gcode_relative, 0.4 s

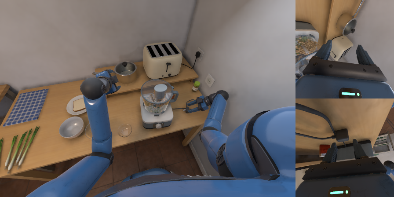R 489 -445 57, 23 67 -71, -95 32 -1, 50. L 585 40 370, 78 -24 -58, 63 23 74, 78. Base. Camera 103 -19 795, 59 -15 -79, -25 -97 0

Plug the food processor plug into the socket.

T1 G91 G1 X1.1 Y-2.5 Z-9.8 A0.1 B0.0 C0.5 S50.2
